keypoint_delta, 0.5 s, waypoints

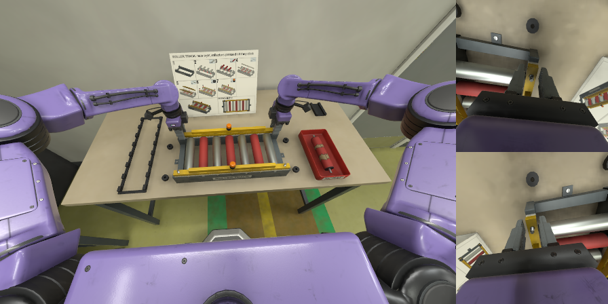R 213 526 464, 0 100 0, 7 0 -100, 31. L -205 526 434, 1 100 0, -7 0 100, 31. Base. Head -4 57. Camera 612, 0 84 54, 100 0 0

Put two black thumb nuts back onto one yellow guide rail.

R549461494510500513491500487 L453461487477500509520500493 B500500500
